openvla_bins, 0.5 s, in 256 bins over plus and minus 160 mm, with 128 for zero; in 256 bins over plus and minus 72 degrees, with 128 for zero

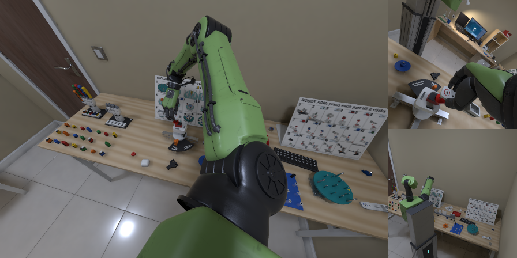R -107 -72 686, -4 65 76, -36 71 -61, 25, tips 15 24 125, 24 64 125, 6 64 125, -10 43 56. Base. Head -58 50. Camera 695, 0 -64 -77

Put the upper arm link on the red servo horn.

129 130 132 129 127 129 28 128 128 128 128 128 128 128 128 128 128 128 128 128 128 128 128 128
